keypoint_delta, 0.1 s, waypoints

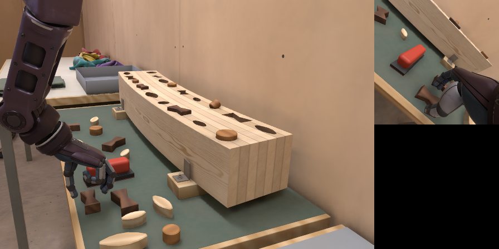R -187 328 593, 0 100 0, 91 0 42, 43, tips 12 11 105, 20 67 105, 5 67 105, -8 34 55, -18 33 50. Base. Camera 1126, 0 31 95, 100 -1 0

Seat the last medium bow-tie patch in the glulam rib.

R499515500520501509481501491t500510500i500488500m500488500l500500499 B500500500
